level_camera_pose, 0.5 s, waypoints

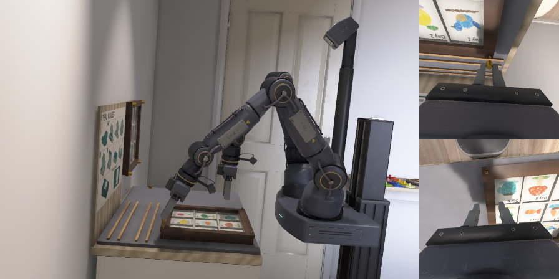R 95 393 1610, -3 100 0, 4 0 -100, 42. L -109 401 1323, -44 90 -2, 3 0 -100, 15. Base. Camera 1332, 1 11 99, 100 -8 0
R524598652497600500504500400042 L473600581456590498503500400015 B500500500

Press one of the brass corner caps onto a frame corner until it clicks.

L473605581456590498503500400000
